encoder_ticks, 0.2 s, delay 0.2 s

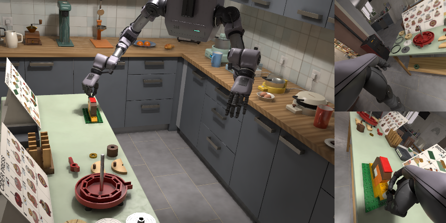R joints -32 41 109 22 -38 21, 337 -444 927, 0 0 -100, 100 -1 0, 3, tips 15 32 108, 22 57 109, 5 44 64, -12 42 57, -28 39 52. L joints 31 27 97 27 -90 3, 593 424 1179, 0 0 -100, -100 0 0, 96, tips 15 12 123, 26 -105 124, 5 -106 125, -16 -106 122, -40 -102 103. Torso joints 794. Base. Camera 1962 669 1730, -85 -33 -40, -40 91 10
1688,2512,3294,2300,1611,2289,3,15,32,108,22,57,109,5,44,64,-12,42,57,-28,39,52,2396,2358,3151,2356,1027,2084,96,15,12,123,26,-105,124,5,-106,125,-16,-106,122,-40,-102,103,794,0,0,2048

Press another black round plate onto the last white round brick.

1682,2521,3300,2299,1611,2301,0,16,36,106,22,54,107,5,44,65,-12,42,57,-27,39,52,2396,2358,3151,2356,1027,2084,96,15,12,123,26,-105,124,5,-106,125,-16,-106,122,-40,-102,103,794,0,0,2048
